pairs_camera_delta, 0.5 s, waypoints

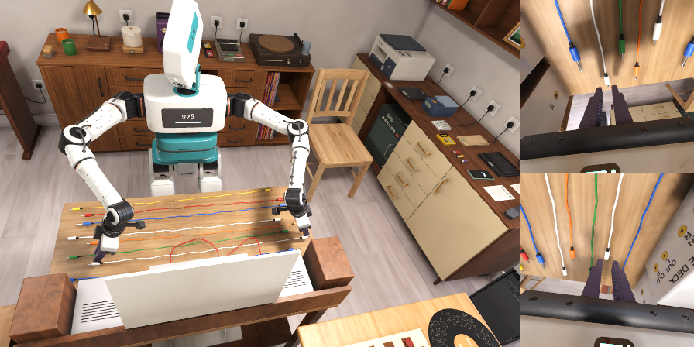R -571 289 1121, -54 65 54, 23 73 -64, 19. L 189 239 1336, 26 59 76, -22 -73 65, 20. Base. Camera 1151, 16 -68 -71

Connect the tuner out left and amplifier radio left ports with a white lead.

R: position x=-11 y=+2 z=+2 rotation rx=+0.0 ry=-0.1 rz=+0.1 | L: position x=+7 y=+1 z=+7 rotation rx=-0.1 ry=+0.2 rz=+0.1 | base forward=+0 left=+0 turn_left=+0.0
